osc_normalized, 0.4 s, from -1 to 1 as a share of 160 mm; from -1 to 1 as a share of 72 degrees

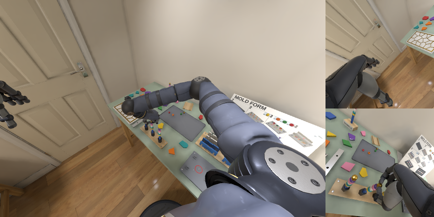R 519 -202 148, 0 0 -100, 3 -100 0, 2, tips 18 33 106, 19 57 108, 7 44 65, -10 42 57, -22 41 52. L 549 217 439, 0 0 -100, -100 0 0, 96, tips 15 12 123, 21 -106 124, 4 -106 125, -13 -107 122, -28 -104 102. Base. Head -31 44. Camera 121 -42 672, 62 -37 -69, -51 -86 0

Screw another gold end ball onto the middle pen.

[0.002, 0.001, 0.008, 0.000, 0.000, 0.011, 0.89, -0.002, -0.031, 0.015, -0.006, 0.041, 0.011, 0.000, 0.000, 0.000, 0.000, 0.000, 0.000, 0.000, 0.000, 0.000, 0.000, 0.000, 0.000, 0.000, 0.000, 0.000, -1.00, 0.000, 0.000, 0.000, 0.000, 0.000, 0.000, 0.000, 0.000, 0.000, 0.000, 0.000, 0.000, 0.000, 0.000, 0.000, 0.000, 0.000, 0.000, 0.000, 0.000]
